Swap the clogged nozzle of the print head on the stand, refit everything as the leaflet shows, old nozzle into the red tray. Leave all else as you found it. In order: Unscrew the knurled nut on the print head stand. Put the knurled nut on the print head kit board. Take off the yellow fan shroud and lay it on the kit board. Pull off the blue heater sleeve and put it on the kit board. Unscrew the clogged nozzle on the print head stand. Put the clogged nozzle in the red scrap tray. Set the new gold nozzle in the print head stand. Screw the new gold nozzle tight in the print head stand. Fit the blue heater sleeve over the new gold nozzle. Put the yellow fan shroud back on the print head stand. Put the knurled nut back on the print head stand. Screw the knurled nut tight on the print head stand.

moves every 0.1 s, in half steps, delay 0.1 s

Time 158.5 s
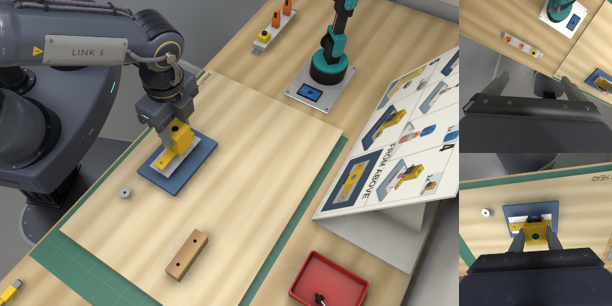C557 R471655359500600500557500582041e415557320 L515614444500600500480500402110e440553468

R500504500
R499508501
R497510500e508508491
R497508500e506508491
Re504504496
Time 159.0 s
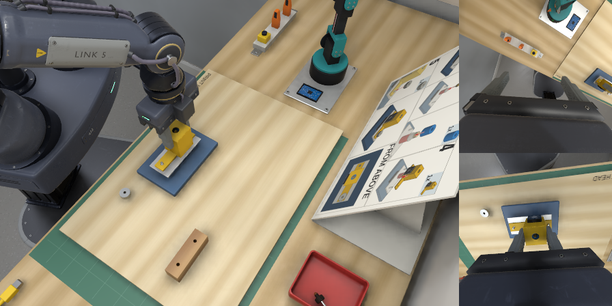C557 R471656359500600500557500582041e416558319 L515614444500600500480500402110e440553468

hold
hold
R499502499
R499502499500500500515
R499502499500500500514
